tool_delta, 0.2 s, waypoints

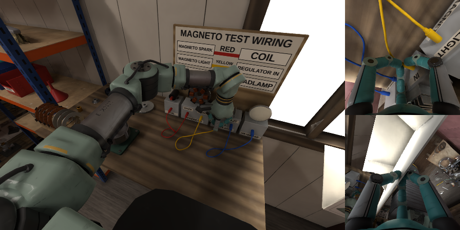R 622 184 52, 0 100 0, -40 0 -92, 0, tips 0 -11 146, 4 2 146, -5 2 145. L 194 463 446, 4 100 9, -60 -4 80, 6, tips 0 12 134, 8 -5 130, -5 -9 132. Base. Head 23 42. Camera 507, 0 67 75, 100 0 0

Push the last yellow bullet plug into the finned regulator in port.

R500500499500500500534t500525483i469482470m531483471 L492505499496494501494t500488491i490506493m510511489 B500500500 E500500
